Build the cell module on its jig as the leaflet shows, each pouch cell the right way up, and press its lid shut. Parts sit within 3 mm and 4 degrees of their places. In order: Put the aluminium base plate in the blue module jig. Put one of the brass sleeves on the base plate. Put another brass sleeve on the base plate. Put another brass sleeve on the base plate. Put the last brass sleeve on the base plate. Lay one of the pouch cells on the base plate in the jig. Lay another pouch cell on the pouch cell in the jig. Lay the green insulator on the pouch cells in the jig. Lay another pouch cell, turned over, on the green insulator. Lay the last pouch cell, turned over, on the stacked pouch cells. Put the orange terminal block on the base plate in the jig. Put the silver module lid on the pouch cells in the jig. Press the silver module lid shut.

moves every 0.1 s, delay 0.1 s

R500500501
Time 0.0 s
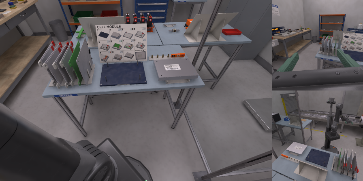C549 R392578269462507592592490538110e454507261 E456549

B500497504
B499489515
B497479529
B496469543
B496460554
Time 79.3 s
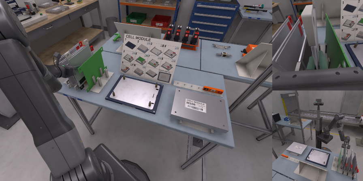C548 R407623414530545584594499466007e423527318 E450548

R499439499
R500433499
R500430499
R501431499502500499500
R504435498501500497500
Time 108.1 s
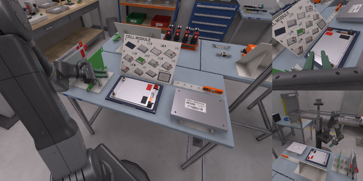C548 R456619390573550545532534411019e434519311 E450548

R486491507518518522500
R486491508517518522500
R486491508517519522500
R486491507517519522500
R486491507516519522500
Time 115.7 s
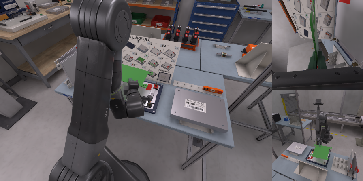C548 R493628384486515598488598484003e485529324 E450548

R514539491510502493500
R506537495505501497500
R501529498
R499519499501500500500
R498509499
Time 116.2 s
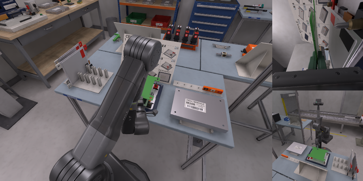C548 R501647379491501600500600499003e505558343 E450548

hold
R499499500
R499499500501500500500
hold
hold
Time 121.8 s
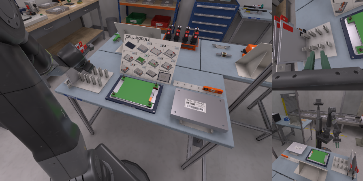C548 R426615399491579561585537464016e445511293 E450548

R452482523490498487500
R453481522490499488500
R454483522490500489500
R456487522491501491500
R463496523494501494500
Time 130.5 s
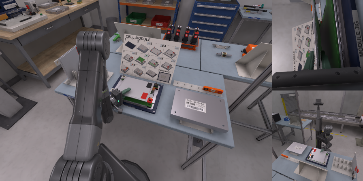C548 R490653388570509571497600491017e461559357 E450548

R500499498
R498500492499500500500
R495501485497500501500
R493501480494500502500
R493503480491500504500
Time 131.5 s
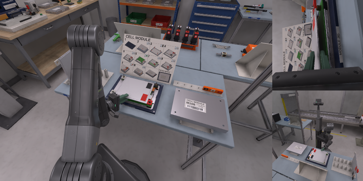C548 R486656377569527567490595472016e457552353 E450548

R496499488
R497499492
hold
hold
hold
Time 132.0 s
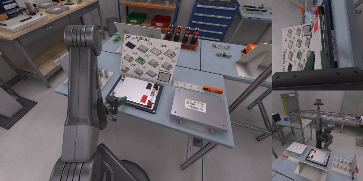C548 R484656372569528567490595471016e455552354 E450548

hold
hold
hold
R499500499
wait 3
R500489498
R499476498
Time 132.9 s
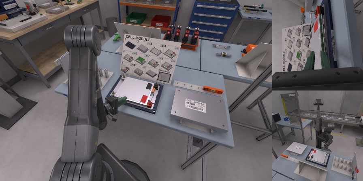C548 R484656372569528567490595471016e455552354 E450548

R497464497499500499500
R493458499497499496500
R482459507492496489500
R471466515487494482500
R463474520483494479500
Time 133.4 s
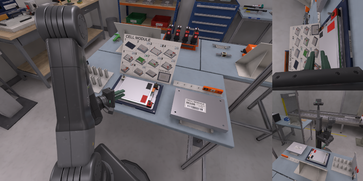C548 R480638373569526567499594465016e449533336 E450548

R461479522482495478500
R461482522482497480500
R461483522482498482503
R461483521481499485500
R461484521480499488500
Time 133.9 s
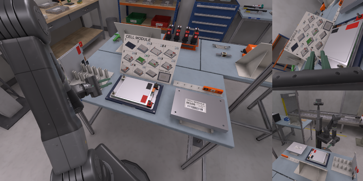C548 R460627385573522565534571438016e431528324 E450548

R461484521480499492500
R461485521479499495500
R461485521478498497500
R460485521478497499500
R460486521478494502500
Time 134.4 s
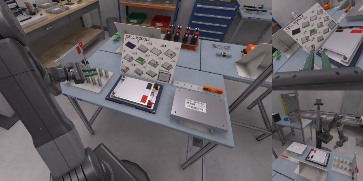C548 R438619397575535555543537418019e422526317 E450548

R460487521477492505500
R459486521477489506500
R458486522478486508503
R458486522479483509500
R458486521480480510500
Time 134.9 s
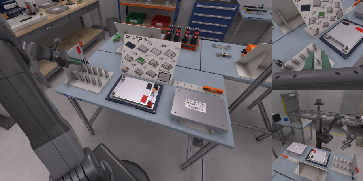C548 R416612409562563546556505417019e418527315 E450548

R457486521482476510500
R456486522484474511500
R457487522487473510500
R460490522490474509500
R466498523494480507500
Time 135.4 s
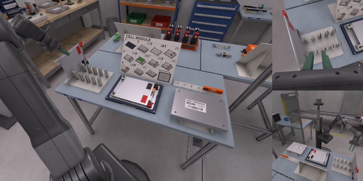C548 R392605421529586541586495449022e416530319 E450548

R472506523497487505500
R481510519499493503500
R489509513500497501500
R496505506
hold
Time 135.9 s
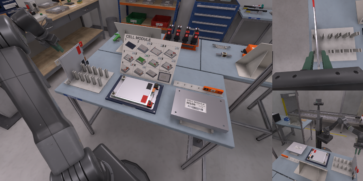C548 R378608432513591540595500470022e411539327 E450548

hold
hold
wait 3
R501498498
hold
hold
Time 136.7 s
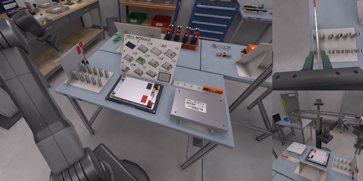C548 R378608433513591540595500470022e411540328 E450548

hold
R502509502
R504519506
R505527510
R504529512
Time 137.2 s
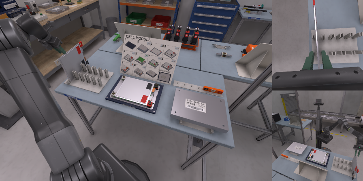C548 R379613435513591540595500470022e411541329 E450548

R504530512
R505529512
R504524510
R503517506
R501508502
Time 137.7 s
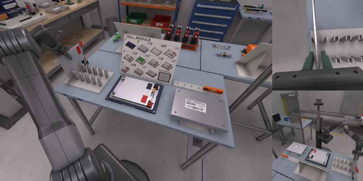C548 R381629442513591540595500470022e409549337 E450548

hold
R500499499
R500499499500500500478
hold
hold
hold
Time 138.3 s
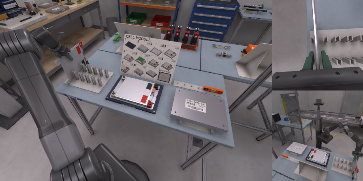C548 R381630442513591540595500470011e409551338 E450548

hold
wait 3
R500489499
R499477500
R499460500
R501449498
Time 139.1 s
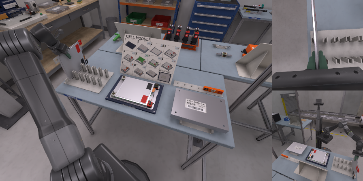C548 R381625442513591539595499470007e409550337 E450548

R503441497502502499500
R508443496503506498500
R519458491506515496500
R530475485509524494500
R535486481511527492500
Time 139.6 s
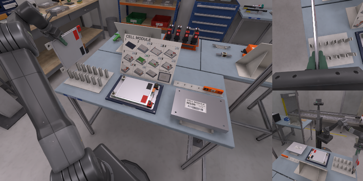C548 R387600440524588541589497454007e411544333 E450548

R536491481512526492500
R537493481514525492500
R538494480516524491500
R539495479518523490500
R539496479520521490500
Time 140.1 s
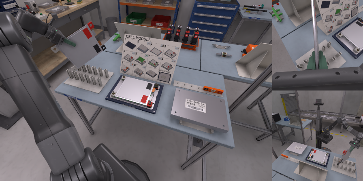C548 R407597430556571542557503418007e414537326 E450548

R540498479522518490500
R540499479524516489500
R541501478525514489500
R541503477526511490500
R542505477526507491500
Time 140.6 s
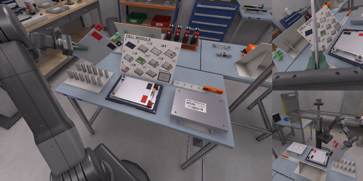C548 R429597420580538545533534412007e419532323 E450548

R542506477526504492500
R541508477526501493500
R540511478525498495500
R539514478523496498500
R539516478522495501500
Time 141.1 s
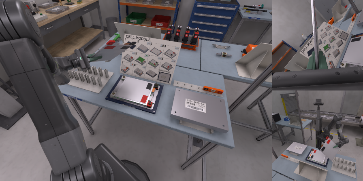C548 R451603409584505555537568437007e427530325 E450548

R539518478522493504500
R539521478521492507500
R540523478519492511500
R539525478518493514500
R539529478517494517500
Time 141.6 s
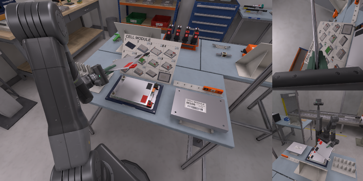C548 R472615398575495566531591472007e440532332 E450548

R537534479517495518500
R532540481514497517500
R525545485511499514500
R515544490507500508500
R507539495504500503500
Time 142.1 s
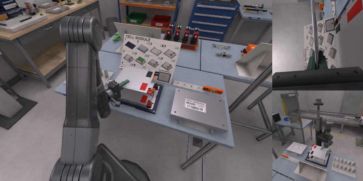C548 R489637389570501571501600497007e458544347 E450548

R502529497
R501519498501500500500
R500508498
hold
hold
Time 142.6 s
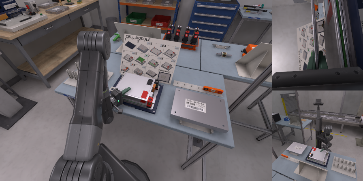C548 R490649388570503571498600498007e462559357 E450548

hold
R500502501501500498500
R500506502500500497500
R500506501499500498500
R500504499497500501510
R500501498498500501509
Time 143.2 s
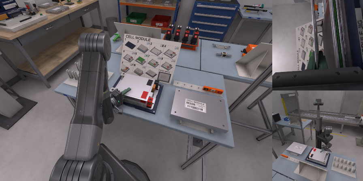C548 R490652389570503571500600496007e462561359 E450548

hold
hold
R499499498500500499500
R497500492499500500500
R494500485497500501500
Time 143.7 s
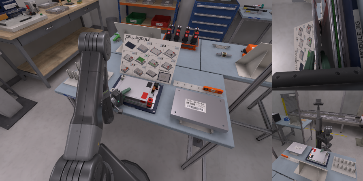C548 R490653388570506571498600493016e462560358 E450548

R493500480494500503500
R493501479492500504500
R493502481491500504500
R493502483490500503500
R494501484493500502500
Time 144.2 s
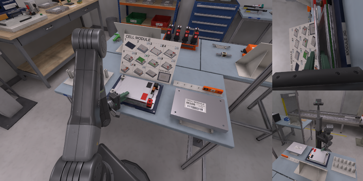C548 R487654380569518570493598482016e458555355 E450548

R495500484
R495499486
R495498487
R498498492500500500500
hold
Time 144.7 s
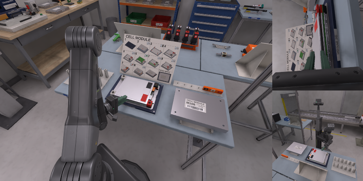C548 R484654373569523569492597476016e455553354 E450548

R500500499
hold
R499498499
R500489498
R500478498
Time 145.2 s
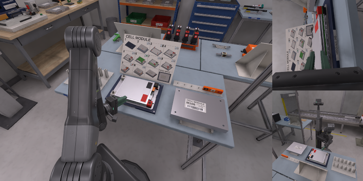C548 R484654372569524569492597475016e454553354 E450548

R501466498500501500500
R504460498501504500503
R516466504505511501500
R528478512508518501504
R534490515510522501500
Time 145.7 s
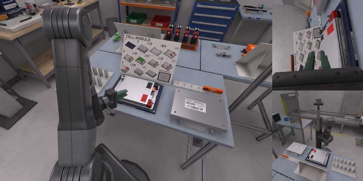C548 R487638373574522564489597479016e454535339 E450548

R533497515511522502500
R532500514512522503500
R531500513513522504503
R530501512513522504500
R529501512513522504500
